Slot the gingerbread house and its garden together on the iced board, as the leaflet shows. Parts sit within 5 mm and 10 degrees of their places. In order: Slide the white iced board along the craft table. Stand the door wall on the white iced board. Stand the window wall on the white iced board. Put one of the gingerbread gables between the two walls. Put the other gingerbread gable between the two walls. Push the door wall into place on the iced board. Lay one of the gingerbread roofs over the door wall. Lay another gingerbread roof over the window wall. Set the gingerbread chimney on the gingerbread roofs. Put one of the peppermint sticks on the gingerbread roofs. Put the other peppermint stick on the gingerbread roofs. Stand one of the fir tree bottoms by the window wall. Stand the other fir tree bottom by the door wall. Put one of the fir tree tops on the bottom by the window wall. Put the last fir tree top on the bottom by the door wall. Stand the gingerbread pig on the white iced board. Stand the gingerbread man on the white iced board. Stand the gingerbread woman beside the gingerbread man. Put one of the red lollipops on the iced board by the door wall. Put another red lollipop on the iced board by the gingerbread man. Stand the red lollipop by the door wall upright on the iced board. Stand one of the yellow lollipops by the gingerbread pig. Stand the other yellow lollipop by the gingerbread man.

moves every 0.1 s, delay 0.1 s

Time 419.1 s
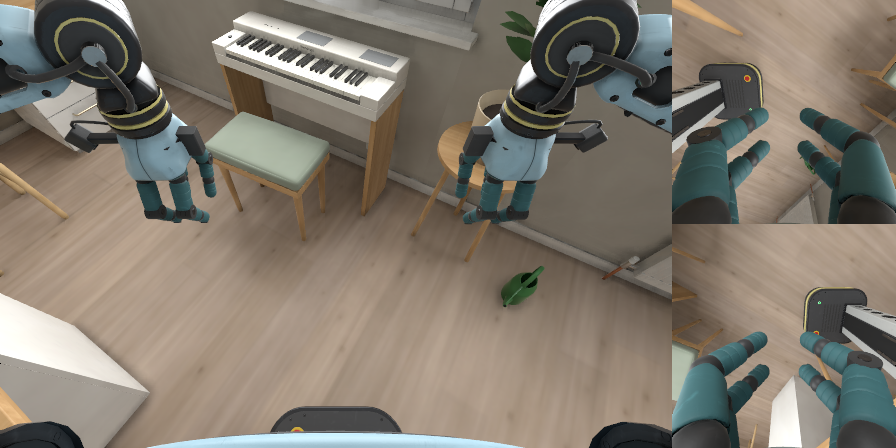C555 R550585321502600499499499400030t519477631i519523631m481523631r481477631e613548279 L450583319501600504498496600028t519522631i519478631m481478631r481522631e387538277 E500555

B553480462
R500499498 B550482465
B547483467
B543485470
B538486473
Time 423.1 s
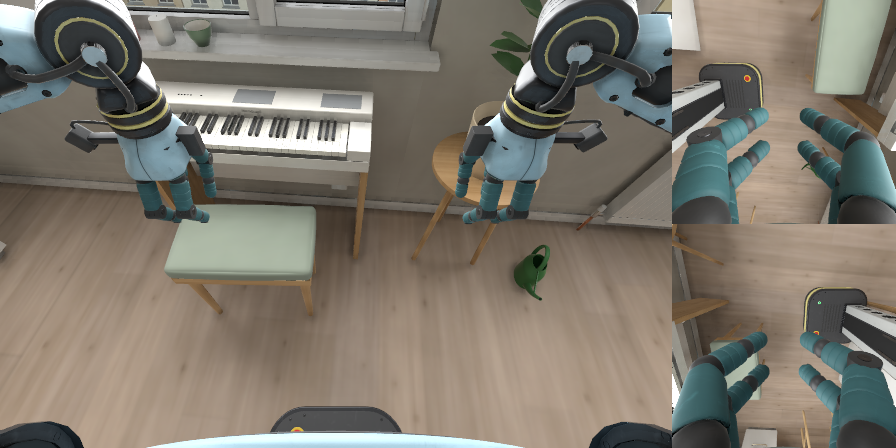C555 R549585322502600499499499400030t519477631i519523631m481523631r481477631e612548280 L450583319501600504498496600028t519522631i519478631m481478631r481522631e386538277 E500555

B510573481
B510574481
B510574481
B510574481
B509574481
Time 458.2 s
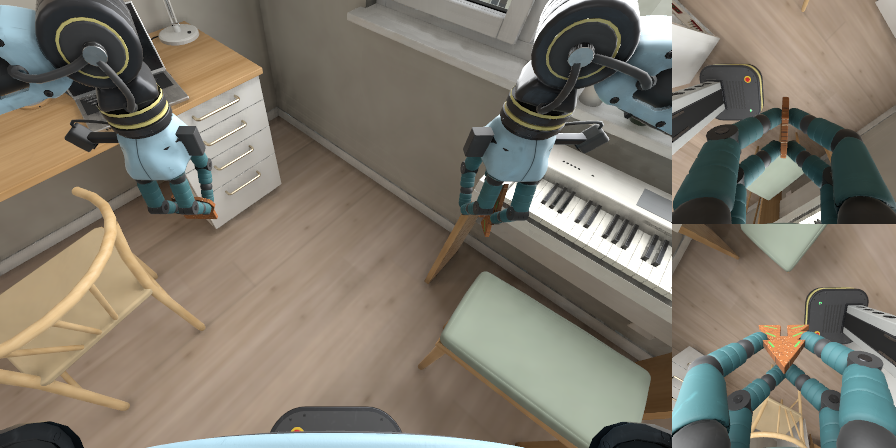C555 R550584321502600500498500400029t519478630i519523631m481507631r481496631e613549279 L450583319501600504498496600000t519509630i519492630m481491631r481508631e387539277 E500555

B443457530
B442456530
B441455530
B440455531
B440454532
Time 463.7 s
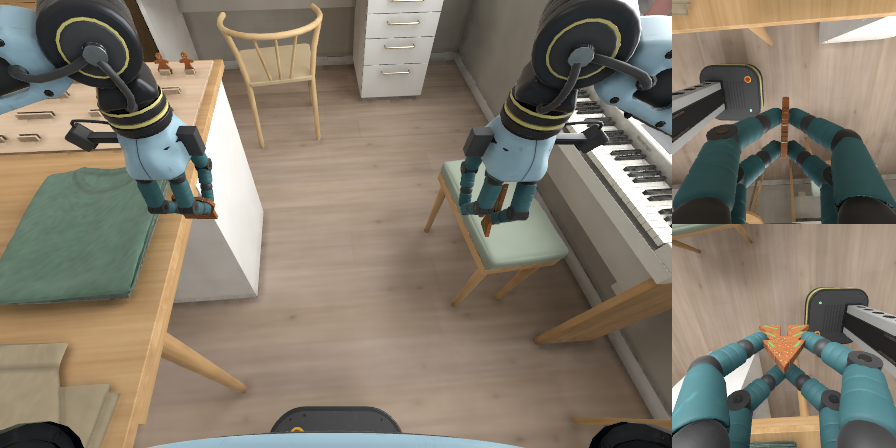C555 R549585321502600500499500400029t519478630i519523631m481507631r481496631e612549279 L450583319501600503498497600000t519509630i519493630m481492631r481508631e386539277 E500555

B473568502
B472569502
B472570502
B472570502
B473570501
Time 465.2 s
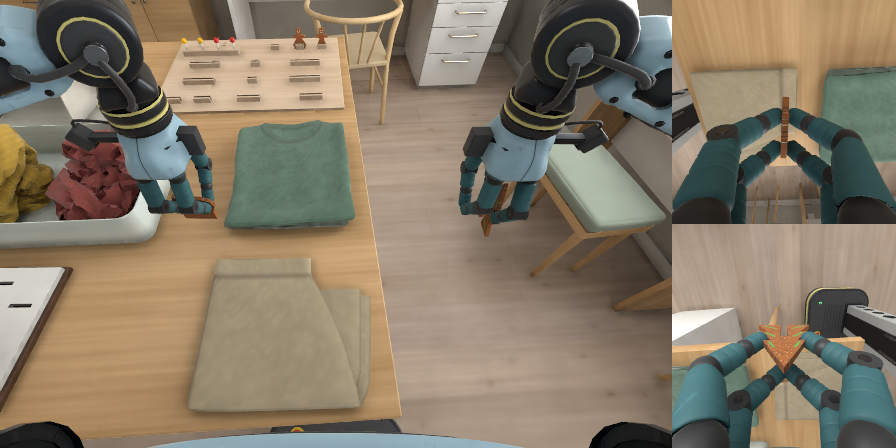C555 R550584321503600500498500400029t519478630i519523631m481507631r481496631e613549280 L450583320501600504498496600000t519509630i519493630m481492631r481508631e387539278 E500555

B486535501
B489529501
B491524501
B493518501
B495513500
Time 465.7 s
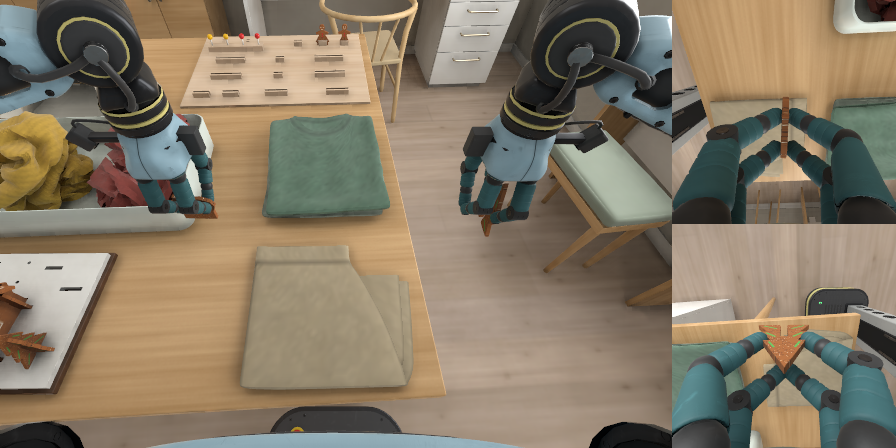C555 R550584322503600500499500400029t519478630i519523631m481507631r481496631e613549280 L450583320501600504498496600000t519509630i519493630m481492631r481508631e387539278 E500555

B497507500
B498503500
B499504500
B498510500
B496516501
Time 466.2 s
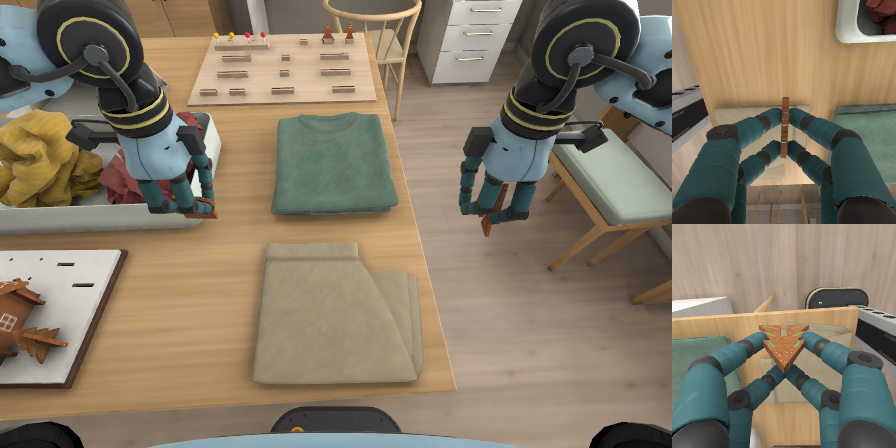C555 R549585321502600500498500400029t519478630i519523631m481507631r481496631e612549279 L450583320501600504498496600000t519509630i519493630m481492631r481508631e386539277 E500555

B495522502
Rt500506499 B494527502
B492533502
B490538502
B490542502
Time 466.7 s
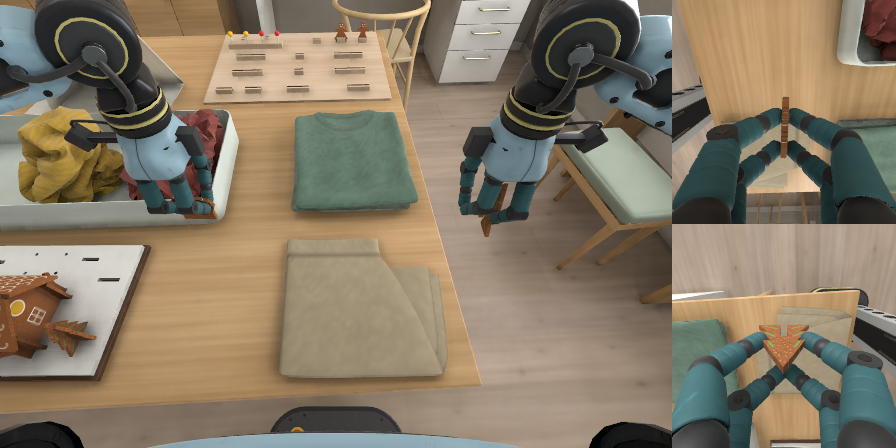C555 R549585321502600500499500400029t519477631i519522631m481507631r481496631e612549279 L450583319501600504498496600000t519509630i519493630m481492631r481508631e386539277 E500555

B489546503
B488551504
B486555504
B486558503
B485562503
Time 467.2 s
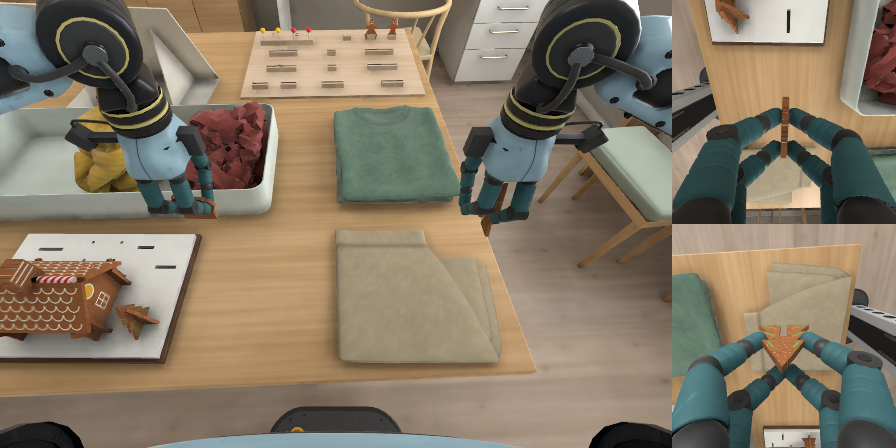C555 R549585321502600500498500400029t519477631i519522630m481507631r481496631e612549279 L450583319501600503498497600000t519509630i519493630m481492631r481508631e386539277 E500555

B485565504
B484567504
B483568504
B483569504
B483570505
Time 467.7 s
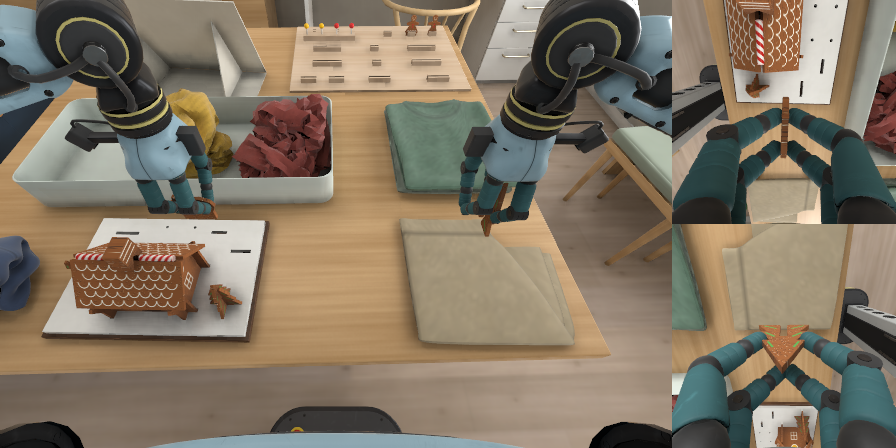C555 R550585321502600500498500400029t519477631i519522630m481507631r481496631e612549279 L450583319501600503498497600000t519509630i519493630m481492631r481508631e386539277 E500555

B483571505
B482572504
B483571504
B483570504
B483568505
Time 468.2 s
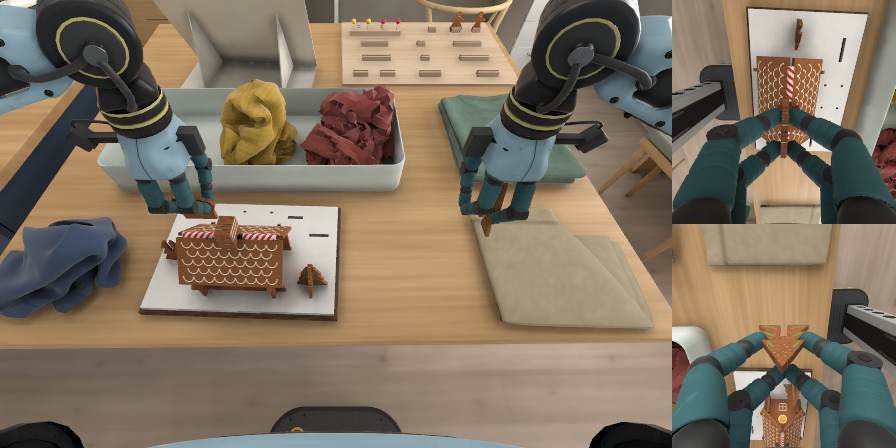C555 R550585321502600500498500400029t519477631i519522630m481507631r481496631e613549279 L450583319501600504498496600000t519509630i519493630m481492631r481508631e386539277 E500555

B484566504
B485564504
B485562504
B486558504
B487554503
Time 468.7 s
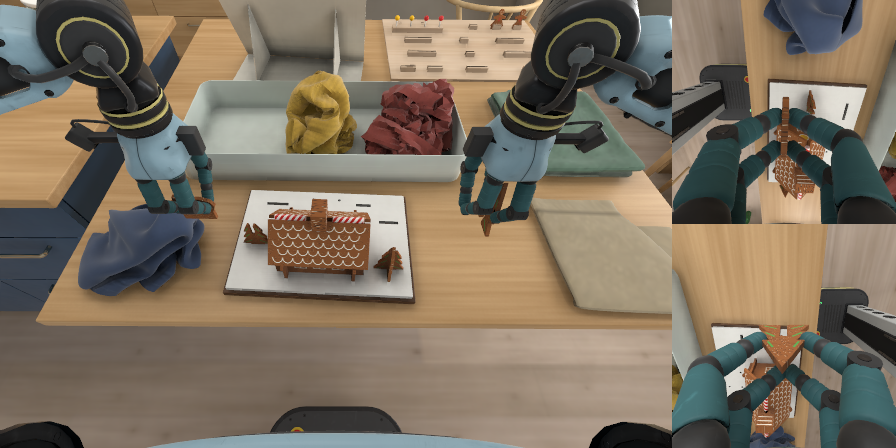C555 R550585321502600500498500400029t519477631i519522630m481507631r481496631e613549279 L450583320501600504498496600000t519509630i519493630m481492631r481508631e387539277 E500555

B488551503
B488547503
B490542502
Rt500508498i500488496 B491537502
B492532502
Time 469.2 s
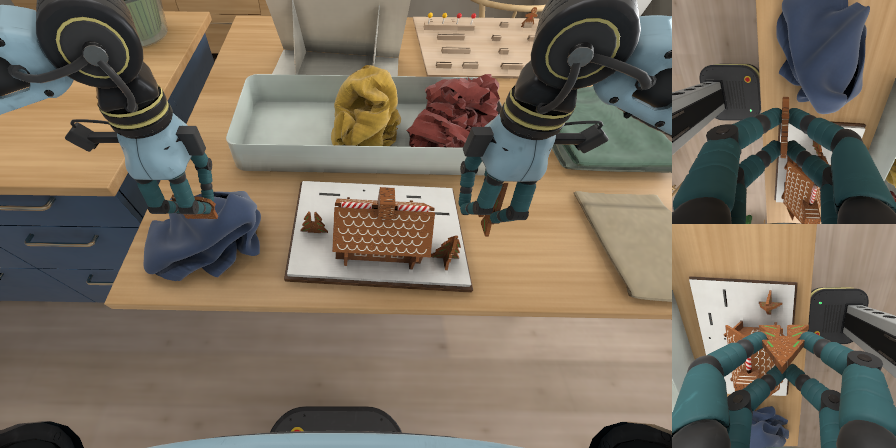C555 R550584321503600500498500400029t519477631i519522630m481507631r481496631e613549280 L450583320501600504498496600000t519509630i519493630m481492631r481508631e387539278 E500555

B493527502
B495521501
B497516501
B498510501
hold
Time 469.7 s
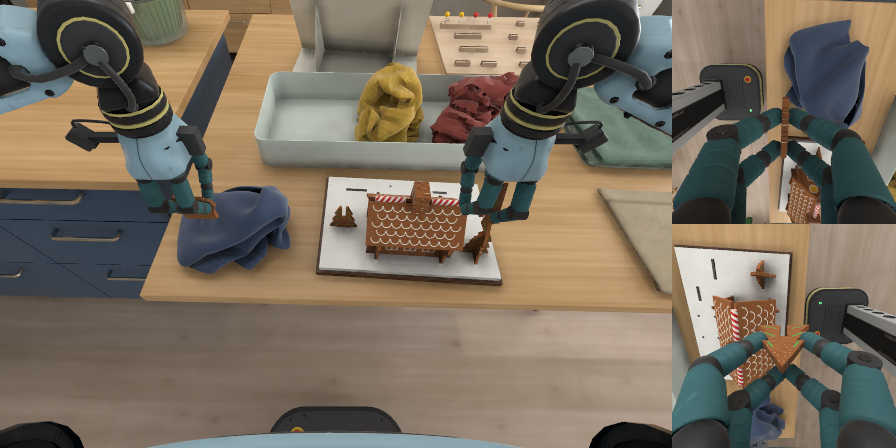C555 R550584321503600500498500400029t519477631i519522630m481507631r481496631e613549280 L450583320501600504498496600000t519509630i519493630m481492631r481508631e387539278 E500555

hold
hold
R484504509500501500500 Lt500489495i500516492
R465509520500502499500
R451513527
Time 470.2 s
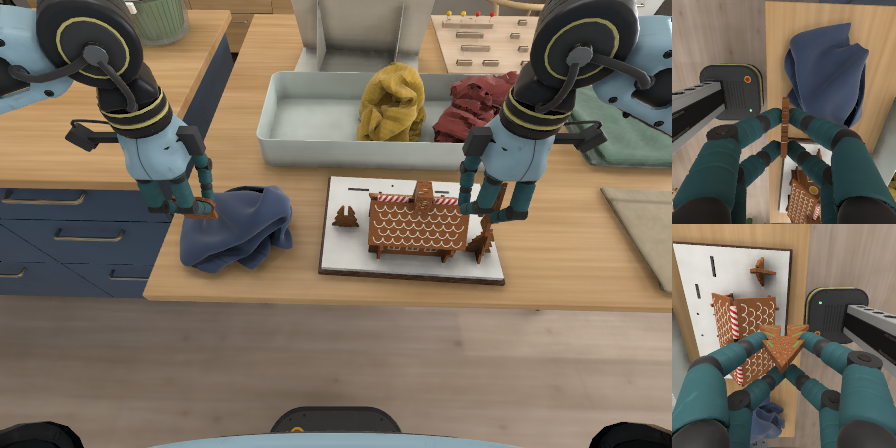C555 R548585322502600500498500400029t519477631i519522630m481507631r481496631e611549281 L450583320501600504498496600000t519509630i519493630m481492631r481508631e386539277 E500555

R446514529501503498500
R447515528
R447515527502503499500
R447517528
R447517529503503499500
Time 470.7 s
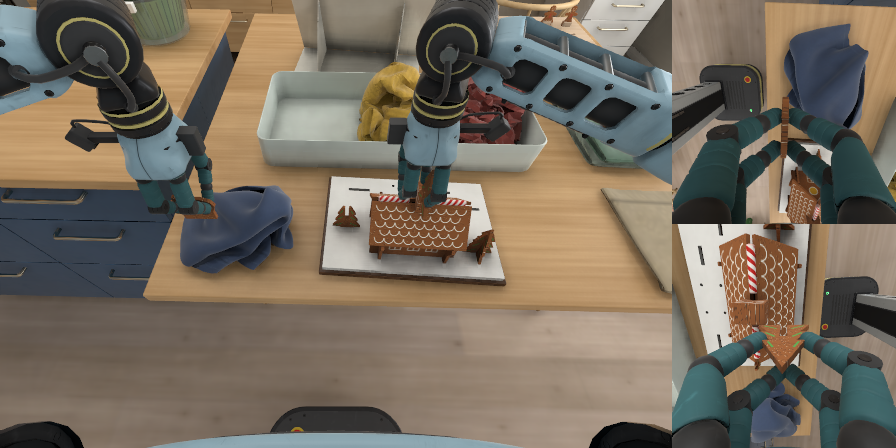C555 R528591334505600499495499400029t519477631i519522630m481507631r481496631e593551296 L450583319501600504498496600000t519509630i519492630m481492631r481508631e387539277 E500555

R449518528
R453518526502503499500
R462522521502502500500
R471527516
R480533511
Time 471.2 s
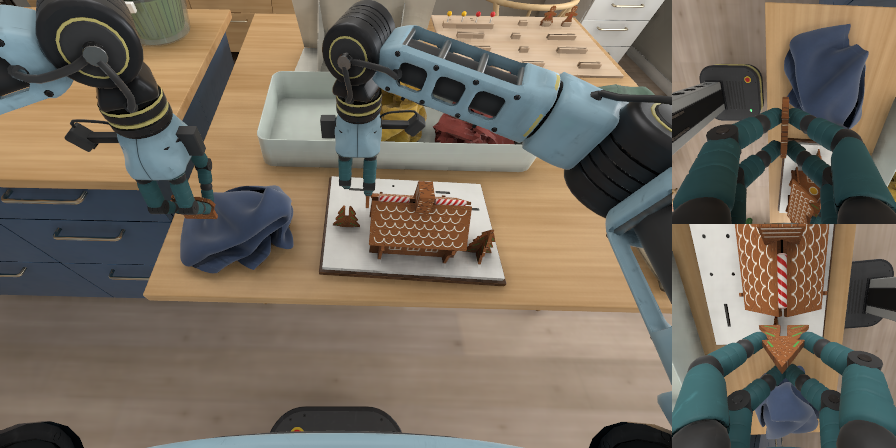C555 R508599346507600499491500400029t519477631i519522630m481507631r481496631e571552304 L450583319501600504498496600000t519509630i519492630m481492631r481508631e387539277 E500555

R486534507
R492526504
hold
hold
hold
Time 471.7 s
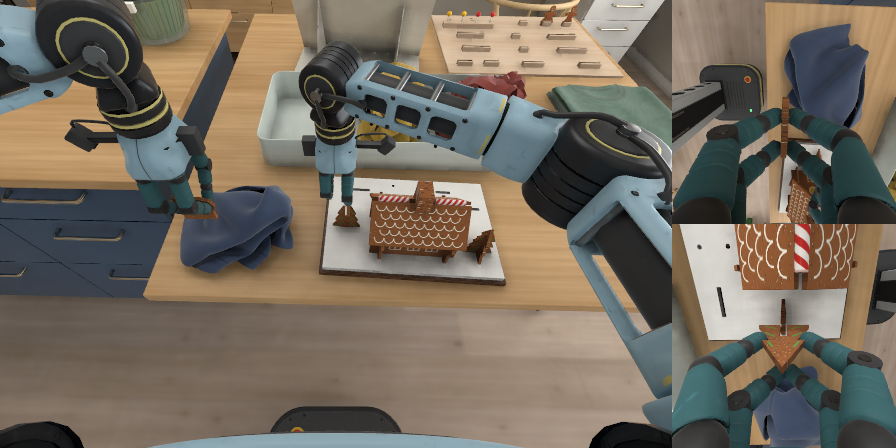C555 R501611349507600500491501400029t519477631i519522630m481507631r481496631e564557305 L450583319501600504498496600000t519509630i519492630m481492631r481508631e387539277 E500555

hold
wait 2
R501500499500500501500
hold
R501500499500499502500
R501501499500499502500
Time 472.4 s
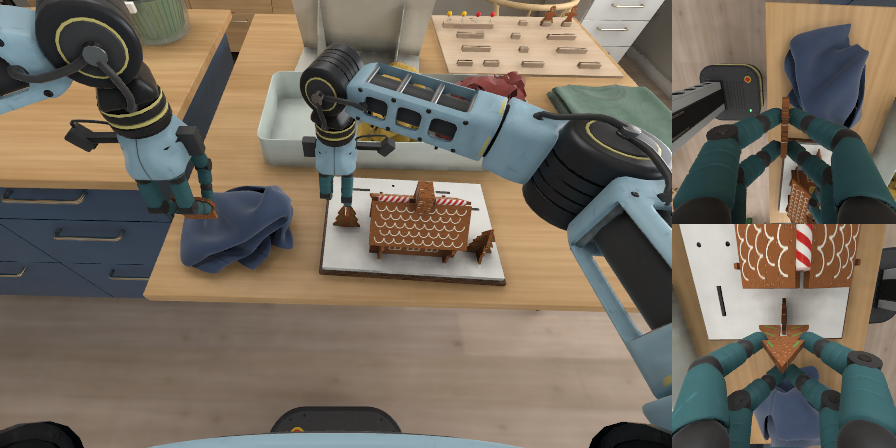C555 R501611349506600501491502400029t519477631i519522630m481507631r481496631e564557305 L450583319501600504498496600000t519509630i519492630m481492631r481508631e387539277 E500555

R501505499
R500511499
R500519499
R501523499
R501518499
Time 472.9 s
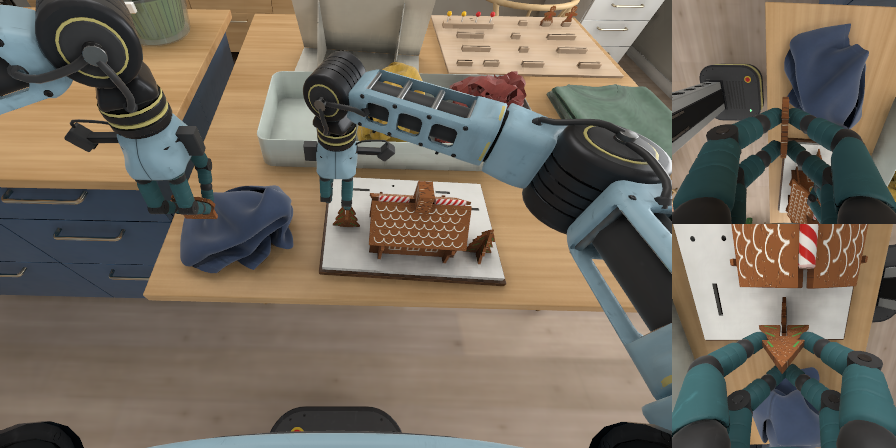C555 R501614349504600501491501400029t519477631i519522630m481507631r481496631e564559304 L450583319501600504498496600000t519509630i519492630m481492631r481508631e387539277 E500555

R501510499
hold
Ri500489497
hold
hold
R501501499499500500500
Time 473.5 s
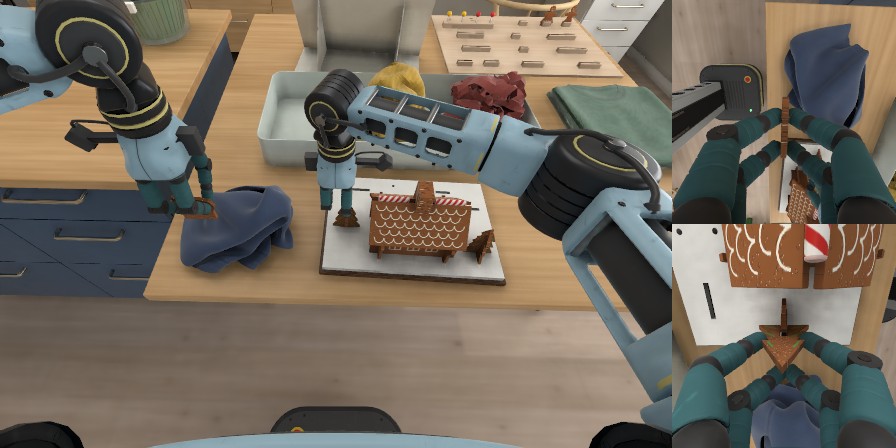C555 R501619349504600501492501400029t519477631i519522630m481507631r481496631e564561304 L450583319501600504498496600000t519509630i519492630m481492631r481508631e387539277 E500555

R501502499499500501500
R501503499
R501504499
R501504499
R501505499
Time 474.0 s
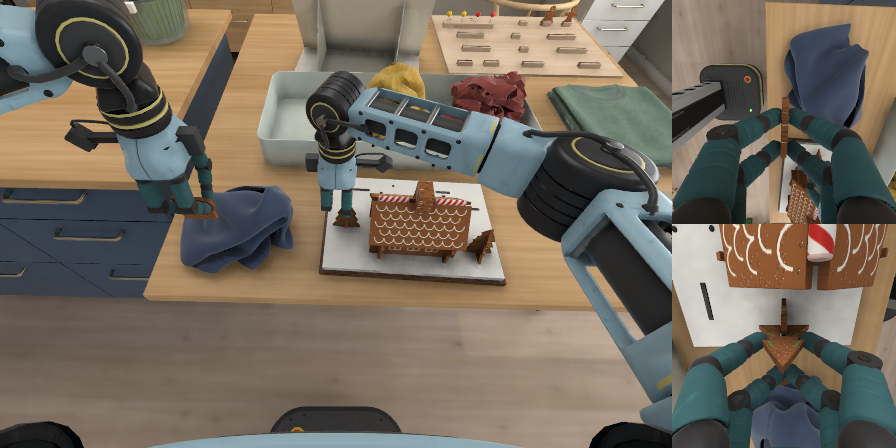C555 R501621350503600500492500400029t519477631i519522630m481507631r481496631e564562304 L450583319501600504498496600000t519509630i519492630m481492631r481508631e387539277 E500555

R500504499
R500504499
hold
hold
hold
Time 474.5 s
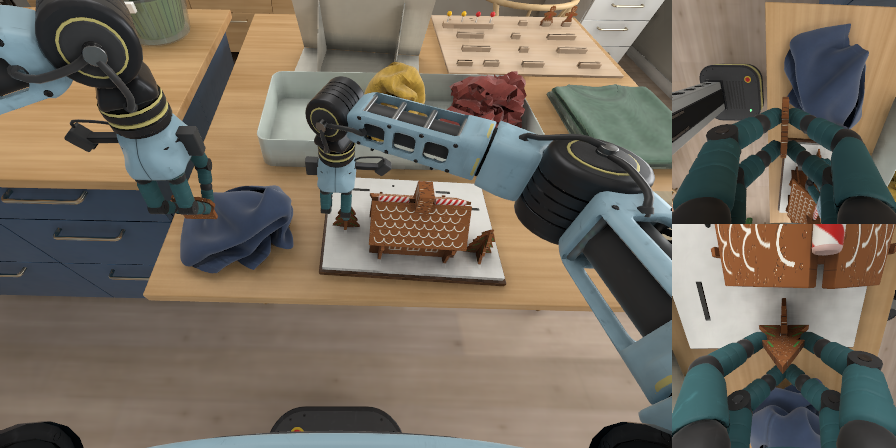C555 R501622350503600500492500400029t519477631i519522630m481507631r481496631e564562304 L450583319501600504498496600000t519509630i519492630m481492631r481508631e387539277 E500555

hold
hold
hold
R502499498
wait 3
R501509499
R501518499
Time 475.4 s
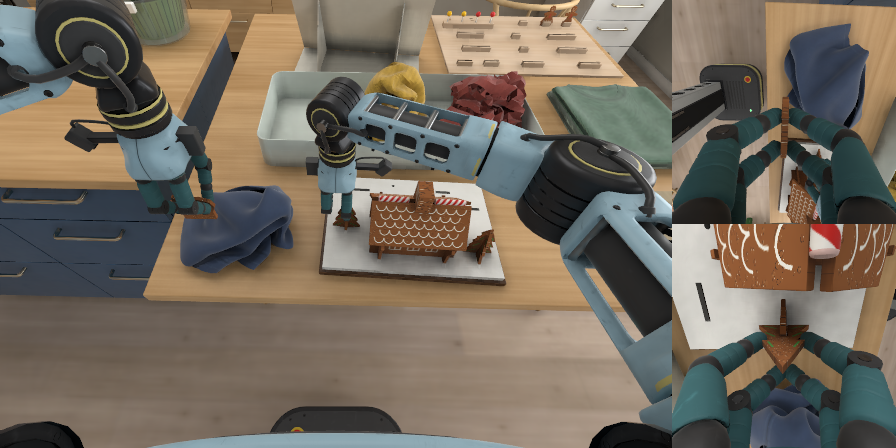C555 R501622349503600500491500400029t519477631i519522630m481507631r481496631e564562304 L450583319501600504498496600000t519509630i519492630m481492631r481508631e387539277 E500555

R501520499
R501514499t500506498i500492498m500490495r500511495
R501507499t500502499i500497499m500496498r500504498
Rt500499500i500501500m500501500r500499500
Rt500496500i500503500m500503500r500497500
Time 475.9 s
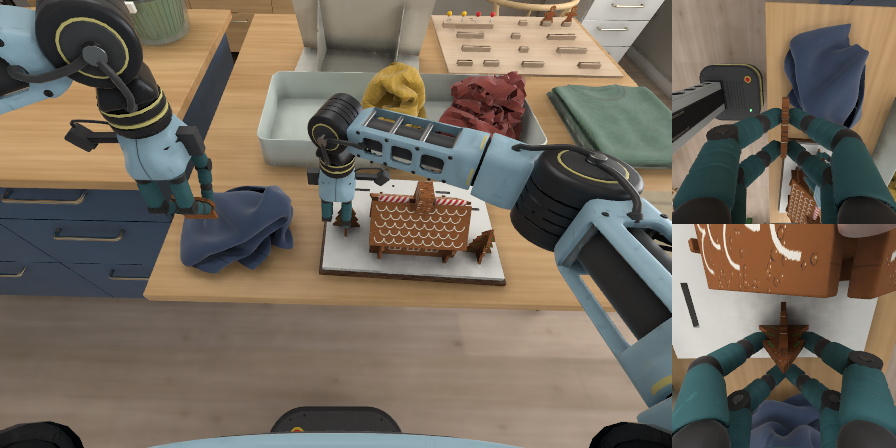C555 R501629349503600500491500400030t519477631i519523631m481508631r481495632e563565303 L450583319501600504498496600000t519509630i519492630m481492631r481508631e387539277 E500555

Rt500495500i500505500m500505500r500495500
Rt500489500i500512500m500520499r500479499
Rt500493500i500508500r500479499
Rt500499500i500502500
Rt500504500i500496500m500507500
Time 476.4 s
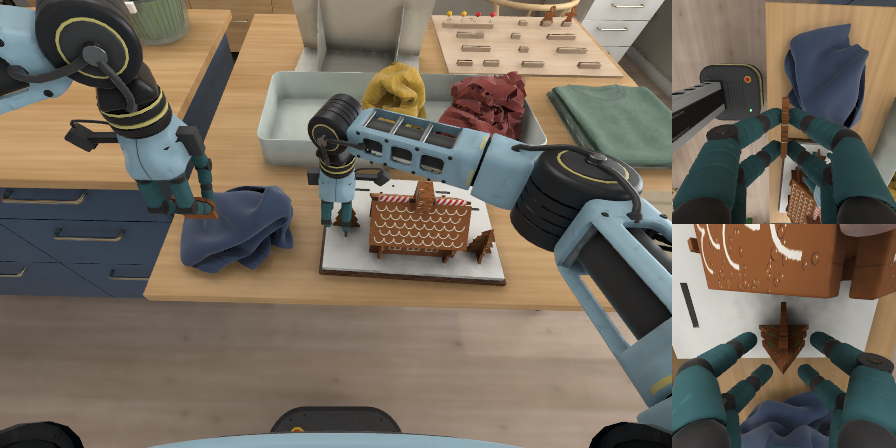C555 R501629350503600500492500400049t519467631i519533631m481524631r481477631e563565303 L450583319501600504498496600000t519509630i519492630m481492631r481508631e387539277 E500555

R501498499r500496500
R501494499
R501476499
R503458497m500499500r500501500
R512448493t500504500i500494499m500493499r500506499
